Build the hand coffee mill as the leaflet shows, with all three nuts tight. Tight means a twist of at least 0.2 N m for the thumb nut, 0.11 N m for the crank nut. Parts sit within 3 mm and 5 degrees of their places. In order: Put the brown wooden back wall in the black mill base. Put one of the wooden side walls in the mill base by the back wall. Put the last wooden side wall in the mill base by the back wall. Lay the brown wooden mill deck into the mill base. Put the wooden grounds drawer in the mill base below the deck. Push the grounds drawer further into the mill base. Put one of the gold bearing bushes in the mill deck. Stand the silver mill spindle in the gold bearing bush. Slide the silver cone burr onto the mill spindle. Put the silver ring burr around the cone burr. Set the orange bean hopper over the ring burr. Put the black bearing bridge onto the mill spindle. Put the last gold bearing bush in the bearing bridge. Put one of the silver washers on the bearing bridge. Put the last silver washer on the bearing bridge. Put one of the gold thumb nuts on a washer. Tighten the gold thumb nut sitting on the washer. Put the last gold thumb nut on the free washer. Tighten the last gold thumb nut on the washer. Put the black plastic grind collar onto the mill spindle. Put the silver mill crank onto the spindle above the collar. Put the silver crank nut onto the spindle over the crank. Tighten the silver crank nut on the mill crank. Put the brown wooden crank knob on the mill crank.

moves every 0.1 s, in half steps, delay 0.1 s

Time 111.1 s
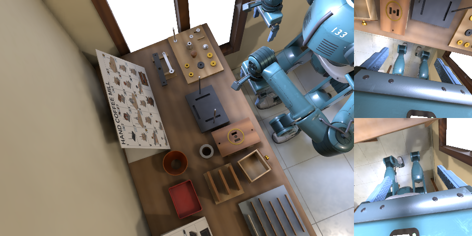C572 R562752421500600502463499593110e525730477 L544752355500600500463500593110e590708297

hold
B502502500
B508507500
B515514500
B522520500
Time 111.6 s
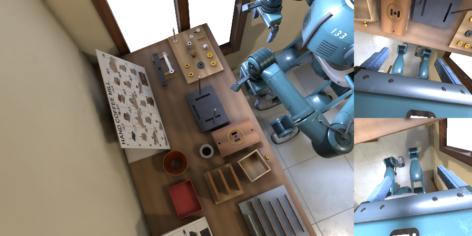C572 R560752419500600501463499593110e524730476 L543752353500600500463500593110e589708296

B528525500
B533530500
B536533500
B538534500
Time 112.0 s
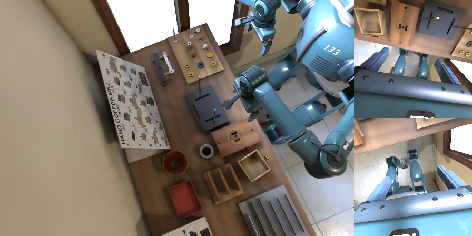C572 R553752403500600501463499593110e517730462 L535752338500600500463500593110e582708282

B537533499
B535531499
B532529500
B527524500
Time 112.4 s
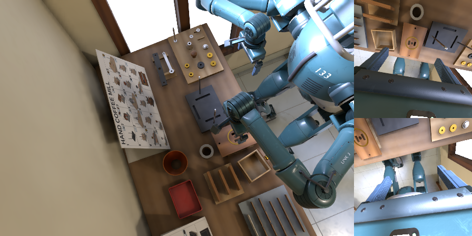C572 R543752384500600502463499593110e508730443 L525752318500600500463500593110e572708262

B522519500
B515513500
B507506500
hold
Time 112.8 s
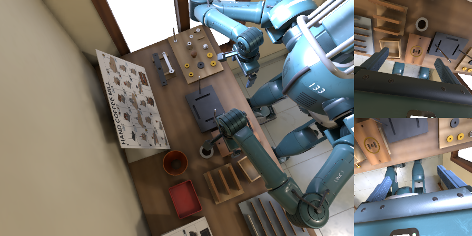C572 R538752373500600502463498593110e502730431 L520752308500600500463500593110e566708250

hold
hold
hold
hold
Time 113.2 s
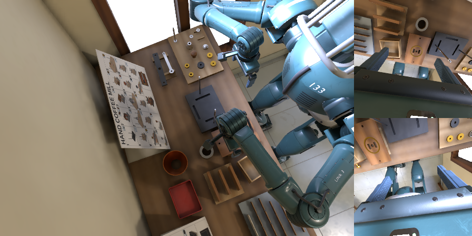C572 R538752374500600502463499593110e502730430 L520752308500600500463500593110e566708250

hold
L500502496500496500500
L498506492500490500493
L496510484500482500500
L493514479500476500488
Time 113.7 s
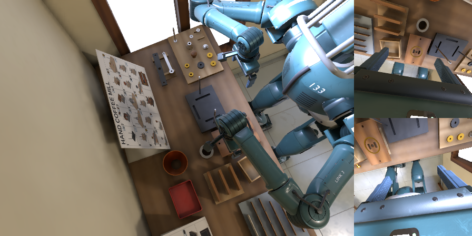C572 R538752374500600502463499593110e501730430 L520752307500600500460500592109e567709250

L492518477500470500500
L491520475500468500494
L491518475500468500500
L491518475500468500494
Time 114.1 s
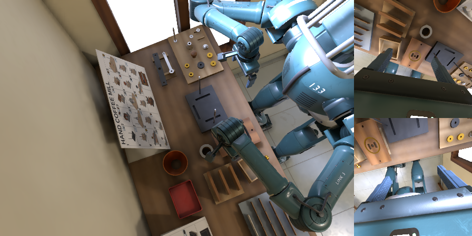C572 R538752374500600502463499593110e501730430 L518756302500600500442500581091e569710247

L490518474500468500500
L491518473500470500495
L492518474500470500500
L491518475500468500494
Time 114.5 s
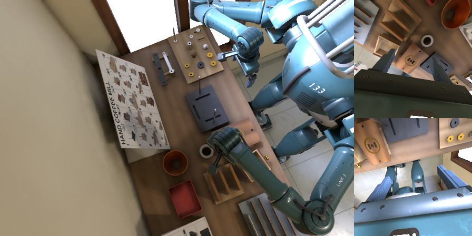C572 R538752374500600502463499593110e501730430 L516760297501600500424500565080e570712245

L491518475500468500500
L493518476500468500494
L495518475500468500500
L496518472500468500495
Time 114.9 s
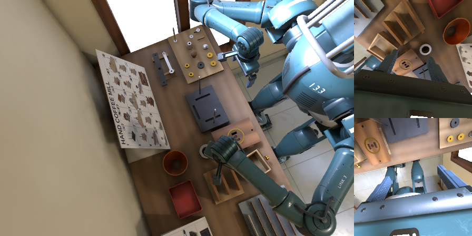C572 R538752374500600502463499593110e501730430 L515764291501600500410500545068e572714244

L494520473498470501500
L493520476498470501494
L493520476500468500500
L492518474500468500494e509498495
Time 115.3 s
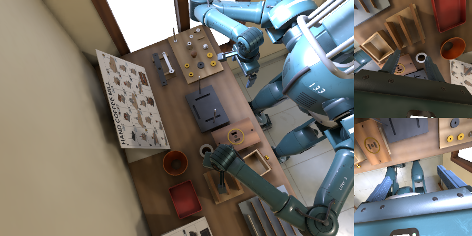C572 R538752374500600502463499593110e501730430 L513768286500600500403500522057e574716242

L492516474500468500500e509498495
L492514474500468500494
L492516474500470500500
L492518474500470500495
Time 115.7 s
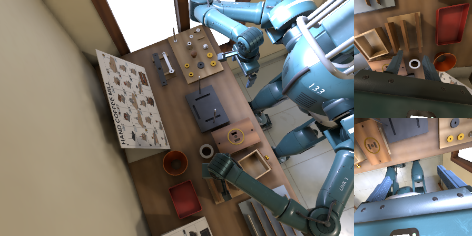C572 R538752374500600502463499593110e501730430 L512772280501600500400501497045e576717241

L491522473500468500500
L492528474500468500495
L493542479500474500500
L493552483500482500500
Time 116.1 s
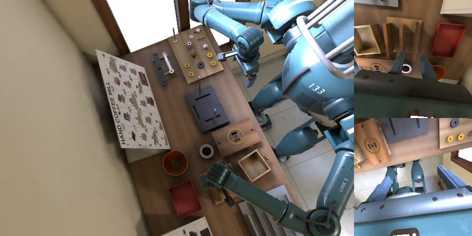C572 R538752374500600502463499593110e501730430 L510777274501600501403501474035e577719240

L496544489498488501500
L499528494498492501500
L499514498
L500504500500500500503
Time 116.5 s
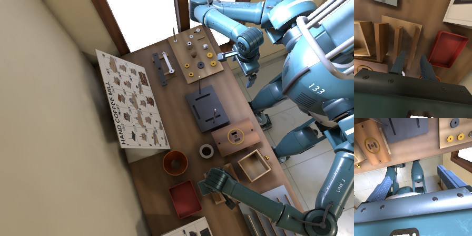C572 R538752374500600502463499593110e501730430 L509786272501600500407501464035e577723240

hold
L500500500
L500500500501500502495
hold
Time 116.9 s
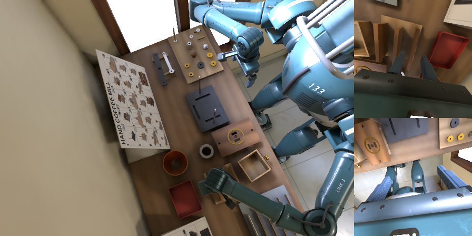C572 R538752374500600502463499593110e501730430 L509786272501600500407501464038e577724240

L500500500500500500500
hold
hold
L500504500
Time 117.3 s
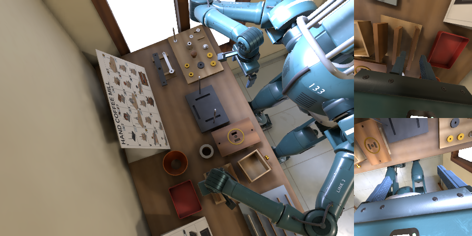C572 R538752374500600502463499593110e501730430 L509786272500600500407500464033e577724240

L501508502500500500497
L502516503
L500522504500500500497
L500526504
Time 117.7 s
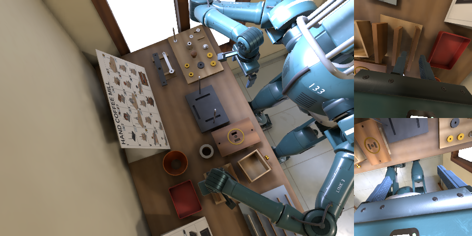C572 R538752374500600502463499593110e501730430 L510788272500600500407500463030e577724240

L499528503
L500528500
L500524500500498500497
L500518500
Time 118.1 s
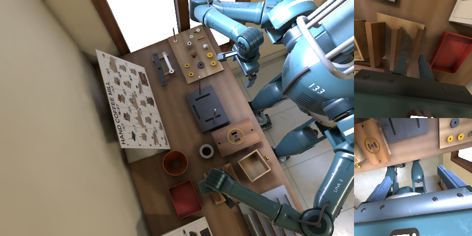C572 R538752374500600502463499593110e501730430 L509794273500600500407500464027e576727240

L500512500
hold
hold
L500500500500500500476
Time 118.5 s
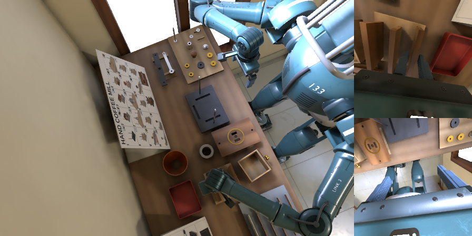C572 R538752374500600502463499593110e501730430 L509797273500600500407500463024e576728241

hold
hold
hold
hold
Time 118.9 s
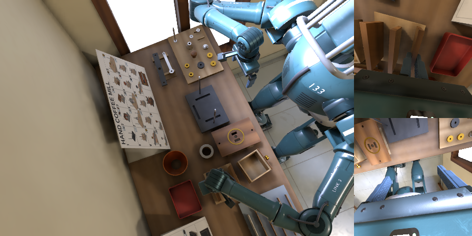C572 R538752374500600502463499593110e501730430 L509797273500600500407500463009e576728241

hold
L500494500
L500488500
L501478502
L500470504
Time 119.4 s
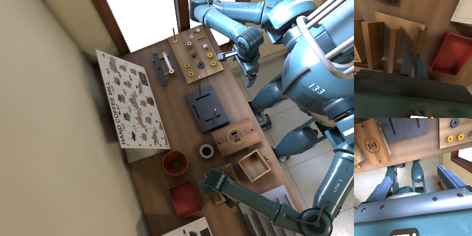C572 R538752374500600502463499593110e501730430 L510795273500600500407500463009e576728241

L494462510
L489458520
L486458536
L481460552
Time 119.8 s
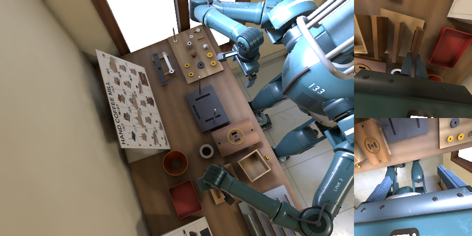C572 R538752374500600502463499593110e501730430 L508787276500600500407500463009e575725241

L479470567
L475482581e450486542
L471488586
L469490587
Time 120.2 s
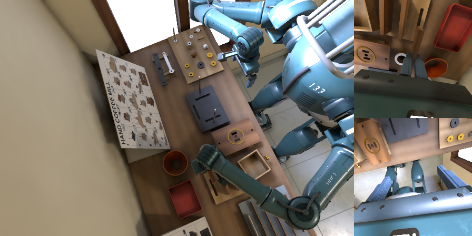C572 R538752374500600502463498593110e501730430 L503781292501600500407501463009e566722248

L471494583
L472494580
L475494581
L478492586500498500500
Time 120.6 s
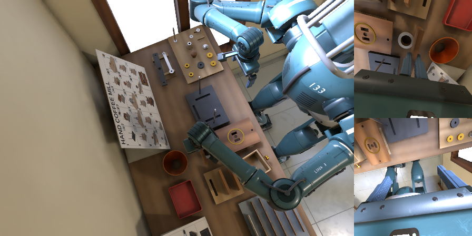C572 R538752374500600502463498593110e501730430 L497780310501600500407501463009e555721261

L480492585
L482492582
L490498579501500502500
L497502580
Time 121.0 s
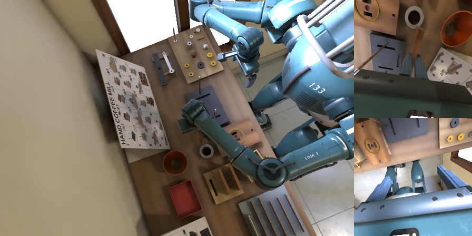C572 R538752374500600502463498593110e501730430 L493778328501600500408501462009e547720275

L501506578
L499510574
L500514569
L502516561
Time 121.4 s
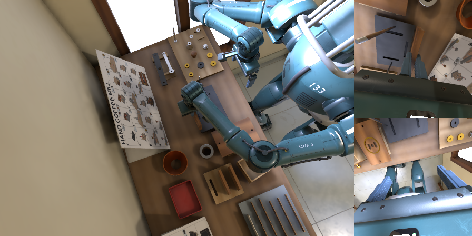C572 R538752374500600502463499593110e501729430 L492780345501600500408501462009e543721288

L505524541
L506532522
L506536510
L505532509
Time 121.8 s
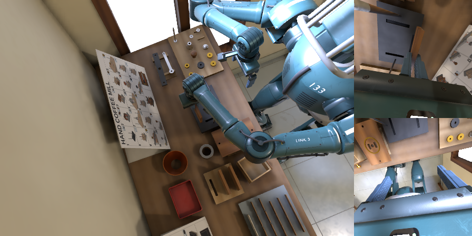C572 R538752374500600502463499593110e501730430 L493786353500600500408500462009e542724296

L504524507
L501514502
hold
hold
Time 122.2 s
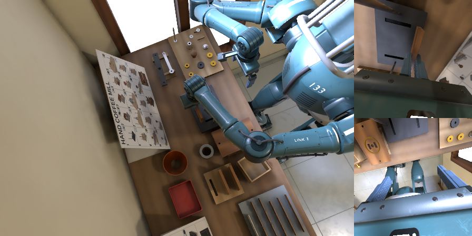C572 R538752374500600502463499593110e501730430 L494791354500600500408500462009e542727297

L500500500
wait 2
L501500502
L501502502
L499504503
L499508503
L500508500
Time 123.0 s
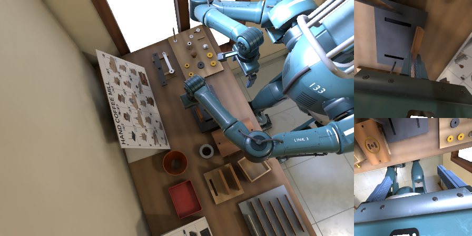C572 R538752374500600502463499593110e502730430 L494791354500600500408500462009e542727297

L500508500
L500510500
L500512500
L500512500
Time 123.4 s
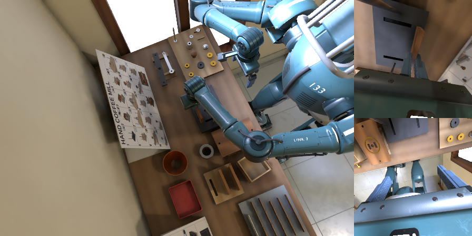C572 R538752374500600502463499593110e501730430 L494794354500600500408500462009e542729297

L500510500
L501508502
L501508502
L501506502
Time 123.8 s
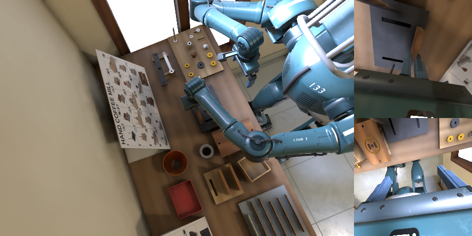C572 R538752374500600502463499593110e501730430 L494796354500600500408500462009e542730298

L501508502
hold
L501500502
hold
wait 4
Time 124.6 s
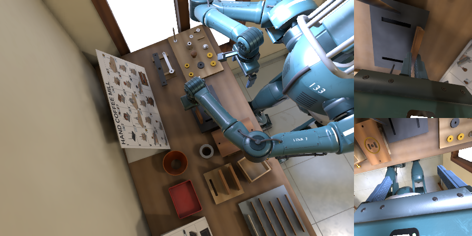C572 R538752374500600502463499593110e501730430 L494796354500600500408500462009e542730298

L501502502
L502506503
L502510503
L501512502
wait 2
L498500501500500500500
hold
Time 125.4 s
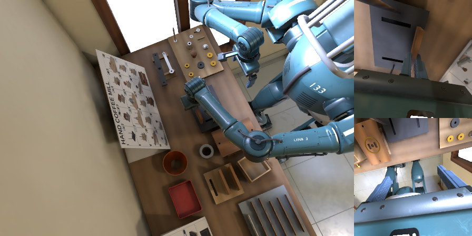C572 R538752374500600502463499593110e502730430 L494796354500600500408500462009e542730298

hold
hold
L500500500500500500500
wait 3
L500500500500500500521
hold
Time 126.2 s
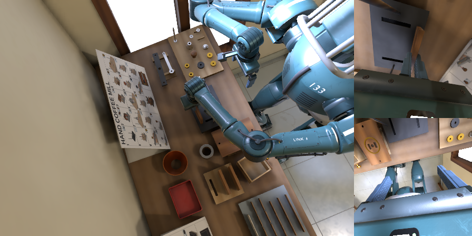C572 R538752374500600502463499593110e502730430 L494795354500600500408500462009e542730298

hold
hold
hold
hold
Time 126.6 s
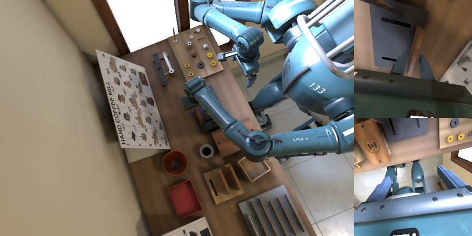C572 R538752374500600502463499593110e501730430 L494795354500600500408500462030e542730298

R496500505 L501496502502500499500
R487500510500500500494e506490527 L501490502
R476502518500498500500e514480549 L498466497
R467502526500496500489e521480564 L494442490
R461502529e525484564 L489434476
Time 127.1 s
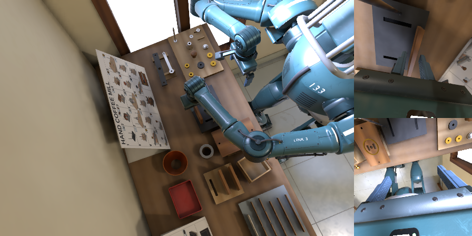C572 R535752376500600502462498593110e503728436 L494792354501600500408501462030e542728297

R458504527500498500484e527484559 L490442462
R455502526500498500500e528482558 L495452447496500498500
R455502530500496500483e531484554 L506468434493500495500
R453500531e531484549 L517478426490500494500
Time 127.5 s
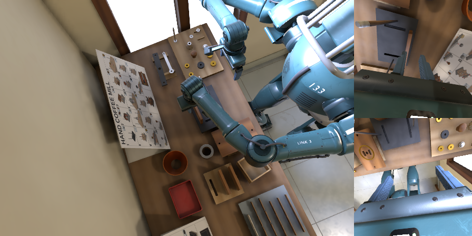C572 R526753382500600502460499592098e509724450 L492779346501600499408501462030e542721292

R453502531500498500495 L525484419488500495500
R454500529501498502500 L523486420488500495500
R459500528501496502495 L519488420487502494500
R459504528e520496528 L519488420487502494500
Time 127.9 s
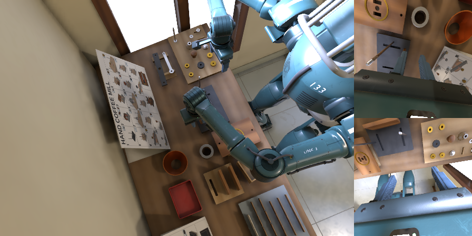C572 R516753388500600502459499591084e515723459 L497775329504600491407501462030e545717280

R460510527500498500493e520496528 L523488423488500495500
R459514526500496500500 L533494428485500495500
R458518524500496500493 L541504435483500494505
R456522520 L549512444482500492500
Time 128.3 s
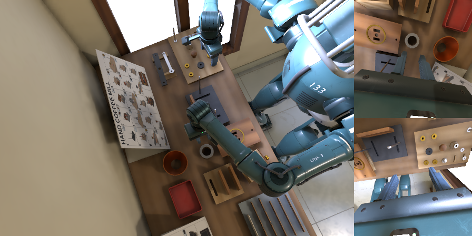C572 R507755394500600502456499590072e519723465 L502773312508598482407500463030e550714270

R457522518501498502494 L553516451482500492500
R457522518501496502500 L556518452481500490500e518482478
R457522518500496500493 L556520449479500491500e519476480
R457522518500496500500 L560522447479500491500e520488475
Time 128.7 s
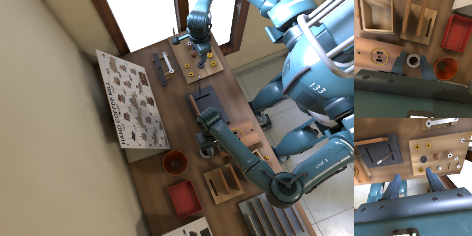C572 R497760399500600502454498589059e521725466 L514776301513594468407501463035e554712263

R456522516501496502494 L560526447482500492500e518490476
R457520513 L548536454487498494503e514498480
R461518513500498500500 L534544467491498496500
R469514511 L520538479
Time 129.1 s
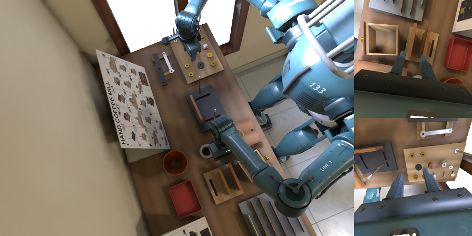C572 R488764402500600502452498588046e522726467 L526782290518588456407500463035e559710258

R482510508498498501500 L506522487499500498496
R491504505 L501510495
R497502502501500502503
hold
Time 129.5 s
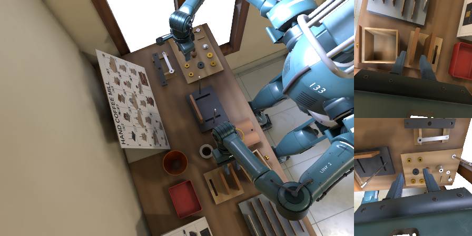C572 R483767404500600501451499587046e522727467 L528788286519587454407501462034e559713256

R502500499500500500495
hold
hold
hold
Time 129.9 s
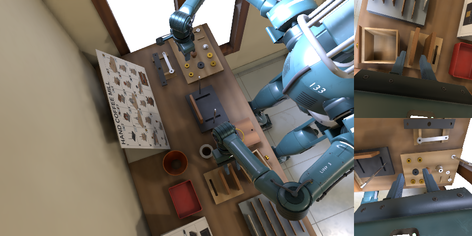C572 R483767404500600502451499587044e522727467 L528788286519587455407501462034e559713256

L500504500500500500503
L499508498500500500495
L501518497
L501524497498502501494
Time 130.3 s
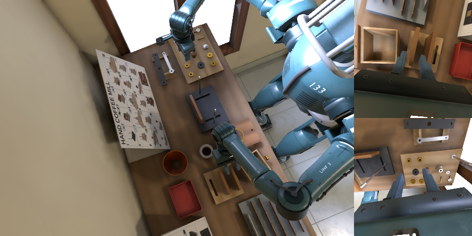C572 R483767404500600502451499587044e522727467 L528789286519587454407501462029e559713256

L501526497
L501526497
L501520497
L502512499
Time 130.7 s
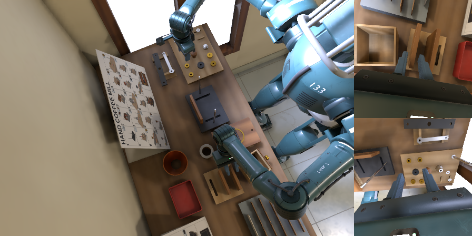C572 R483767404500600502451499587044e522727467 L528795286519587454407500463026e559716256

L500506500
L500502500500500500503
hold
L500500500500500500473
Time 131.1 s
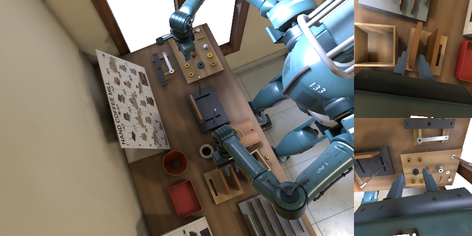C572 R483767404500600502451499587044e522727467 L528796286519587454407500463029e558717257

hold
hold
hold
hold
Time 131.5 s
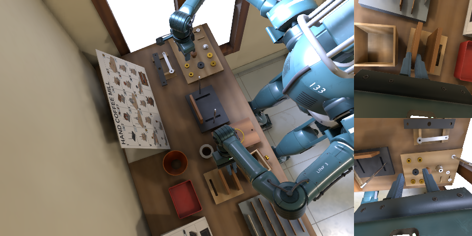C572 R483767404500600502451499587044e522727467 L528796286519587454407500463010e558717257

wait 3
L502494499
L501488502
L499478503
L499468503
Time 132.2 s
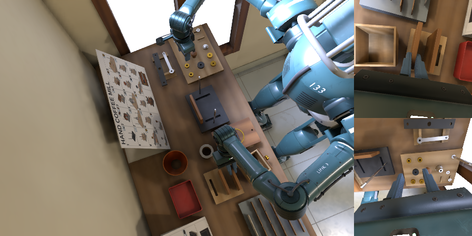C572 R483767404500600502451499587044e522727467 L529795286519587454407500463009e559717256

L501458502
L506450503
L512442509
L516438516e508450507
